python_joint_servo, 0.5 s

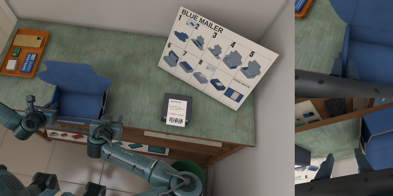R joints 71 64 -103 136 15 -69 89, 426 -220 104, 71 2 -71, -4 100 0, 50. L joints 90 12 -132 114 -155 78 130, 451 60 46, 73 3 -68, 2 -100 -2, 9. Torso joints 415. Base. Camera 156 -402 984, 40 7 -92, 19 -98 1
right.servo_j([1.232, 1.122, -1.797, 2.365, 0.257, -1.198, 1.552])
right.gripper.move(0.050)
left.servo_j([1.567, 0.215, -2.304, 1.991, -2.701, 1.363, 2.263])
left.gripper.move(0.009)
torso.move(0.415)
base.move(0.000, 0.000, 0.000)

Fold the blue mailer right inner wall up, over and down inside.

right.servo_j([1.339, 0.995, -1.713, 2.314, 0.633, -1.297, 1.459])
right.gripper.move(0.055)
left.servo_j([1.572, 0.209, -2.312, 1.994, -2.702, 1.357, 2.243])
left.gripper.move(0.000)
